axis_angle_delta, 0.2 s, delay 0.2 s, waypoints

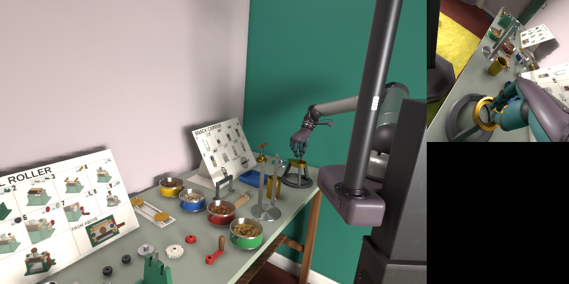R 518 115 143, 0 0 -100, -67 74 0, 2, tips 16 36 124, 24 51 126, 6 55 125, -10 40 66, -21 39 59. Base. Camera -717 520 582, 95 2 -30, 3 -100 2

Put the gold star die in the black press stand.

position: 0.2 0.8 0.0; rotation: 0.00 0.01 -1.00 6.9; gripper: 6.8; thumb: -0.1 -3.1 0.0; index: 0.0 3.7 0.0; middle: 0.0 3.3 0.1; ring: 0.0 0.0 0.0; little: 0.1 0.0 0.0
base: 0.0 0.0 0.0
